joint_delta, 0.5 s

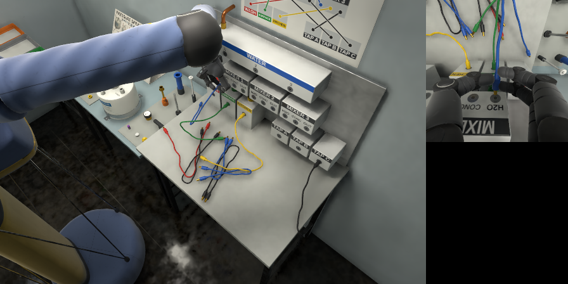R joints 96 29 -119 88 -60 -1 56, 873 -179 1019, 13 1 -99, -6 100 0, 6, tips 0 -16 159, 15 10 161, -15 14 160. Torso joints 926. Base. Camera 254 -969 1961, 35 49 -80, 76 -64 -6

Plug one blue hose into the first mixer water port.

R501495497481503519457494t500505497i500496498m500496498 B500500500
